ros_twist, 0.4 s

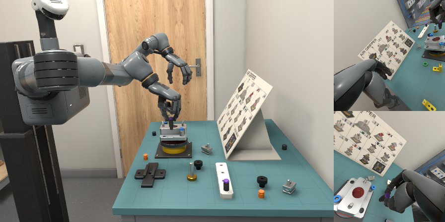R 508 -107 164, 0 -1 -100, 98 -19 1, 1, tips 15 33 123, 24 57 125, 6 45 63, -14 43 57. L 515 291 221, 0 0 -100, -91 43 0, 60, tips 17 -8 124, 27 -84 125, 6 -85 125, -16 -85 121. Base. Camera 595 -1046 467, -10 95 -28, 99 9 -6

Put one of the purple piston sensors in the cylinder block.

right_twist: {linear: {x: -0.067, y: 0.078, z: -0.057}, angular: {x: 0.02, y: 0.00, z: 0.03}}
right_gripper: {position: 0.000}
right_thumb: {thumb_x: 0.003, thumb_y: -0.001, thumb_z: -0.001}
right_index: {index_x: 0.000, index_y: 0.000, index_z: 0.000}
right_middle: {middle_x: 0.000, middle_y: 0.000, middle_z: 0.000}
right_ring: {ring_x: 0.000, ring_y: 0.000, ring_z: 0.000}
left_twist: {linear: {x: 0.000, y: 0.000, z: 0.000}, angular: {x: 0.00, y: 0.00, z: 0.00}}
left_gripper: {position: 0.059}
left_thumb: {thumb_x: 0.000, thumb_y: 0.000, thumb_z: 0.000}
left_index: {index_x: 0.000, index_y: 0.000, index_z: 0.000}
left_middle: {middle_x: 0.000, middle_y: 0.000, middle_z: 0.000}
left_ring: {ring_x: 0.000, ring_y: 0.000, ring_z: 0.000}
cmd_vel: {linear: {x: 0.000, y: 0.000}, angular: {z: 0.000}}
